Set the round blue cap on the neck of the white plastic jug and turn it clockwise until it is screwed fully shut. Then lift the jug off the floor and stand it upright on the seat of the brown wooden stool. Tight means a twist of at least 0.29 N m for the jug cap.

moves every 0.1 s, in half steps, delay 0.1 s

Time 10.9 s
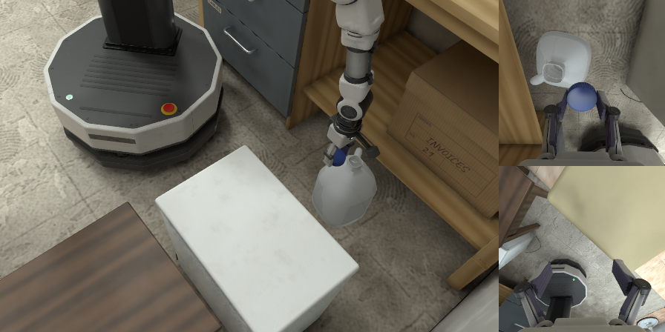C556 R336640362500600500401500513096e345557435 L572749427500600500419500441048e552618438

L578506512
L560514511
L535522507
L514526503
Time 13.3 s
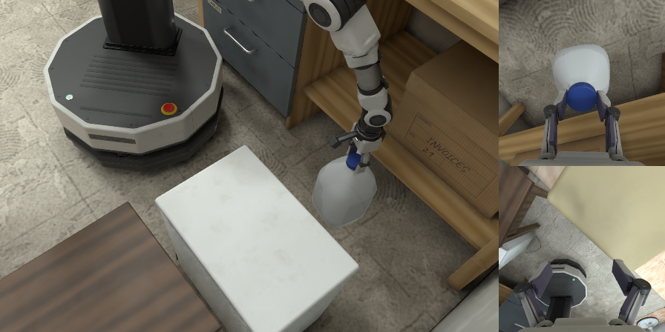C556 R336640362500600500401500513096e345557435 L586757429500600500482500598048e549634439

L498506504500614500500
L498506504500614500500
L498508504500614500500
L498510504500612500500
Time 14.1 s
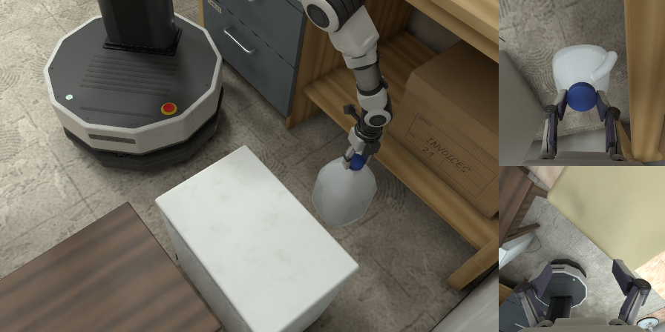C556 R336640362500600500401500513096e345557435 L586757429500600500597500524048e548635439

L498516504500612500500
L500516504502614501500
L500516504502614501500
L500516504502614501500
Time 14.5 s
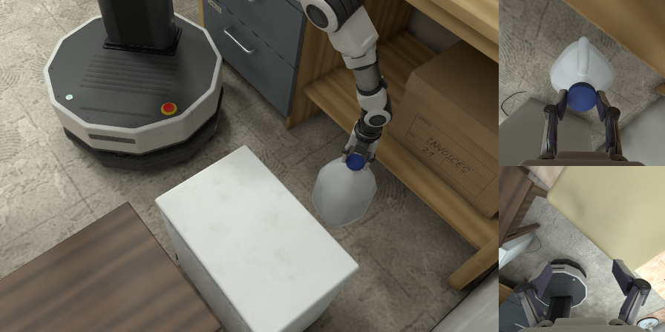C556 R336640362500600500401500513096e345557435 L586758429500600499588500452048e548635439

R502498501 L500516504501608498500
L500516504501590498500
L499516502503566499500
L499516502502538501500
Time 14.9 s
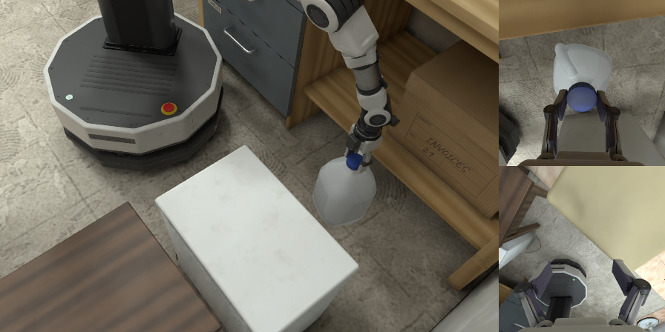C556 R336640362500600500401500513096e345557435 L586758429500600499542499409048e548635439

hold
hold
hold
L494482494
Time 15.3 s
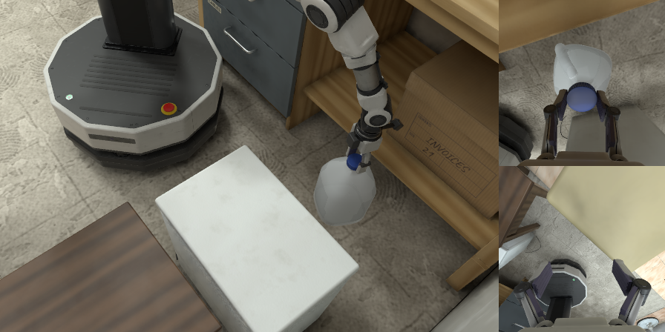C556 R336640362500600500401500513096e345557435 L586758429500600499534499406048e548636439

L489450483
L489420460
L494408440
L498402424498500499500
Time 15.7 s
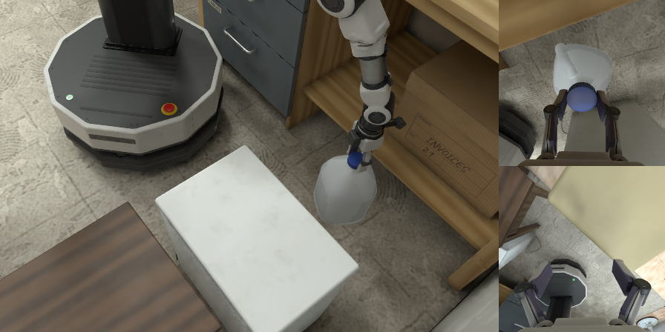C556 R336640362500600500401500513096e345557435 L585749424500600500531500405048e552626439

L503408422
L503434447
L501470478
hold
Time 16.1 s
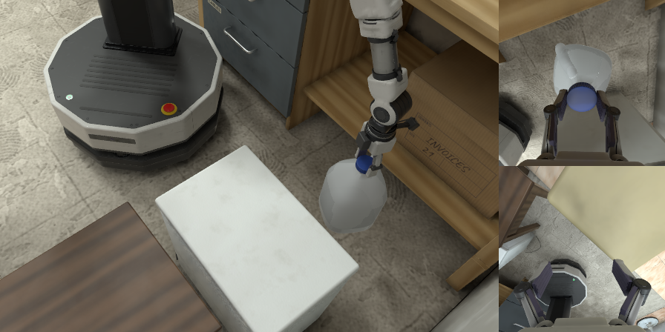C556 R336640362500600500401500513096e345557435 L585735412501600499531499405048e554614440

hold
L499492502
L499492502
hold
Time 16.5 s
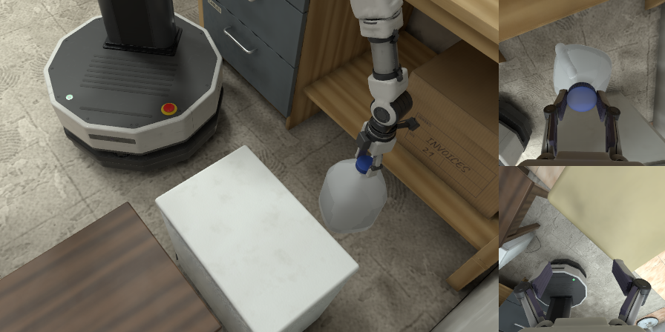C556 R336640362500600500401500513096e345557435 L585735411500600499531499405048e554613440

hold
hold
L496492503
hold
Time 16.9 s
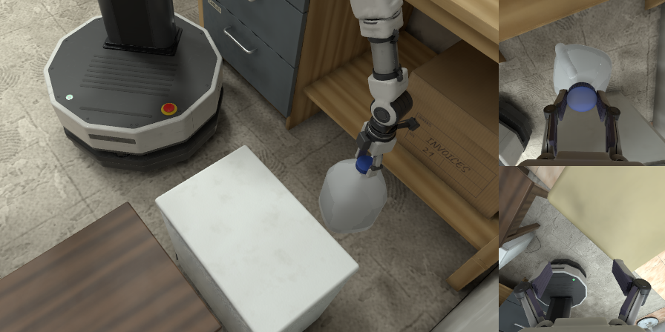C556 R336640362500600500401500513096e345557435 L585735411500600499531499405048e554613440

L497492501
hold
hold
L493452478
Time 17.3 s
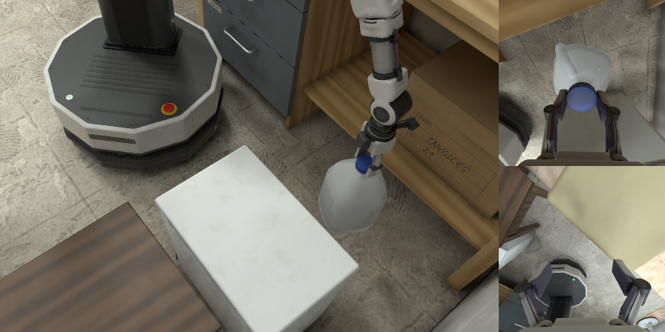C556 R336640362500600500401500513096e345557435 L585735411500600499532499405048e554613440

L490410456
L484380446500500500500
L480378457
L475378466
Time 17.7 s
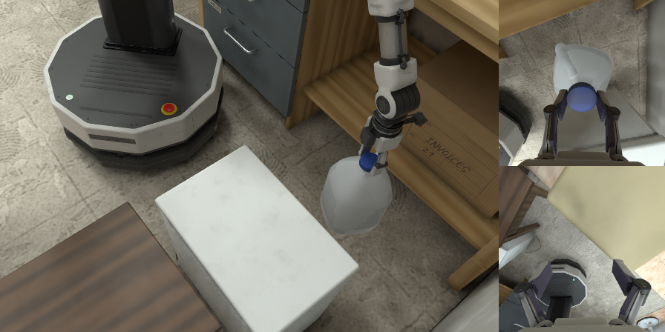C556 R336640362500600500401500513096e345557435 L583719403501600500531499405048e557604445

L474376472501500503500
L472374476
L470374480
L468374483500500500500
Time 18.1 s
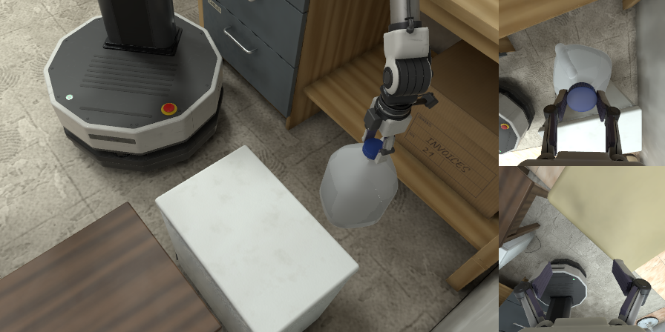C556 R336640362500600500401500513096e345557435 L578696397500600500531500405048e563594457

L466376487
L465376488
L464376487
L459376487
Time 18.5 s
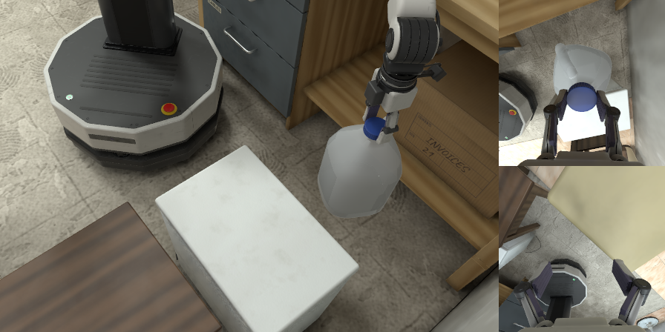C556 R336640362500600500401500513096e345557435 L572673394501600499532499405048e566590467

L454378484
L447382481
L438388476
L427396470
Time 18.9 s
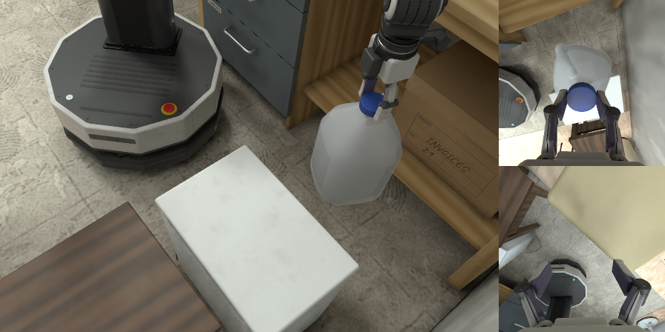C556 R336640362500600500401500513096e345557435 L564651390501600500532499405048e563578467

L417404465
L408418460
L400430458
L395444455
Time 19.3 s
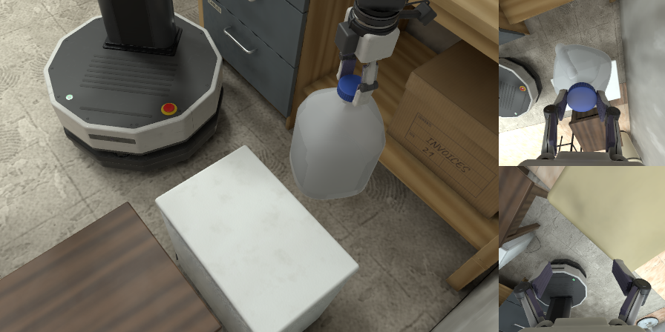C556 R336640362500600500401500513096e345557435 L548635382501600500532500405048e550559460

L389456452
L384470449
L382482449
L381492448
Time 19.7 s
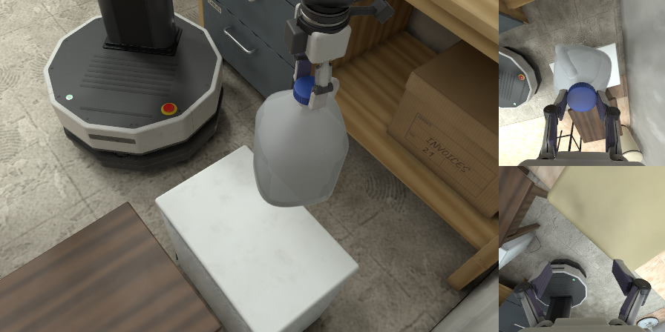C556 R336640362500600500401500513096e345557435 L528628373501600500532500405048e531547449

L381498448
L381504450
L382506449
L382508449
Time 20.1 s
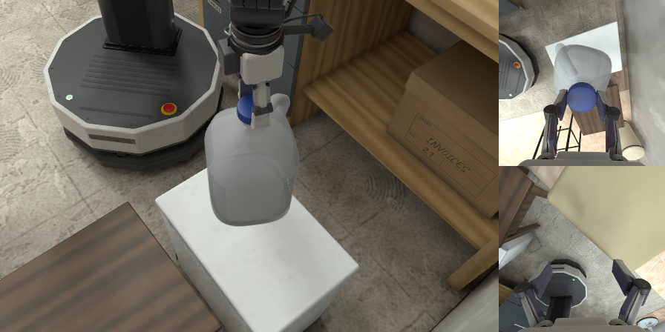C556 R336640362500600500401500513096e345557435 L506628363501600500532500405048e509543437

L381508448
L381508450
L381508450
L380508449
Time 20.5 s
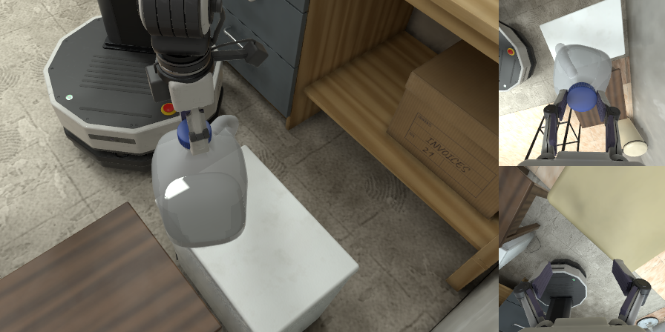C556 R336640362500600500401500513096e345557435 L484630353501600501532500405048e490546427

L382508449
L382508449
L382508449
L381512450
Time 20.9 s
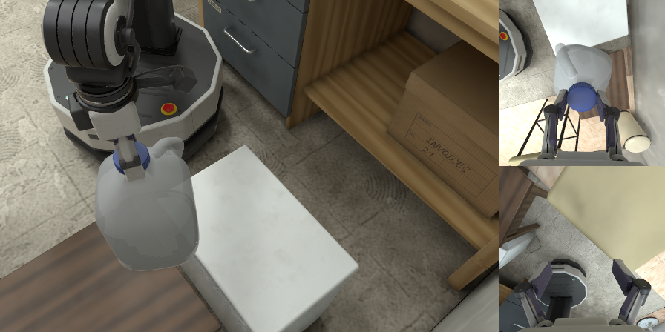C556 R336640362500600500401500513096e345557435 L462632342501600501532500405048e472556419

L388516454
L414528465
L445540480
L472544492
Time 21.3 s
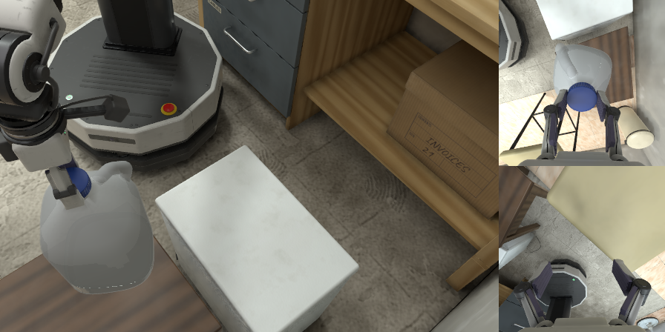C556 R336640362500600500401500513096e345556435 L444637334501600500532500405048e460573412

L487540500
L495522504
L499508506
hold
